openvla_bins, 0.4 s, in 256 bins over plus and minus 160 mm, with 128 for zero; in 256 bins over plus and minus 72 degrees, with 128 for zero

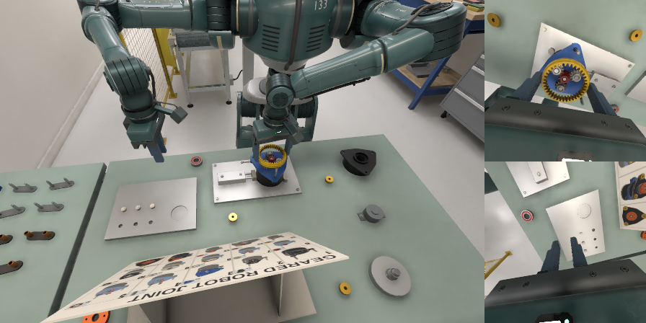R -210 -21 565, 1 66 75, 3 75 -66, 22. L 88 -23 658, 2 65 76, -97 21 -16, 87. Base. Camera 605, -1 -65 -76

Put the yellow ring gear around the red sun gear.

128 128 128 128 128 128 51 129 133 134 128 128 128 179 128 128 128
